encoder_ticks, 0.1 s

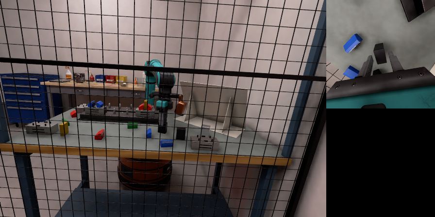R joints 0 11 88 0 81 -58, 773 4 62, 0 1 -100, -85 52 0, 45. Base. Camera 1563 -170 346, -95 20 -25, 19 98 6
2045,2176,3050,2051,2964,1383,45,0,0,2048

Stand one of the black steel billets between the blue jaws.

2046,2177,3065,2052,2948,1383,45,0,0,2048
